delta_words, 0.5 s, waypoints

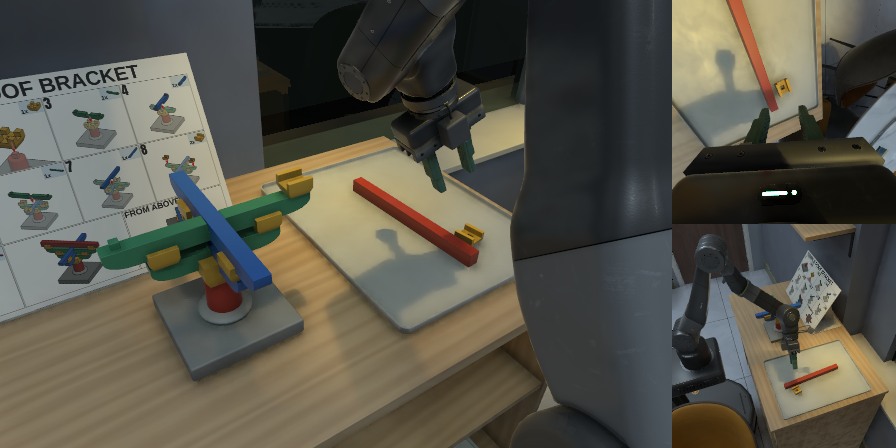R 172 342 621, 38 91 18, 81 -42 41, 41. Base. Camera 488, 1 57 82, 100 -2 0

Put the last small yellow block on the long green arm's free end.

R right 48 down 73 away 23 tipaway 3 ccw 16 tipright 4 B500500500
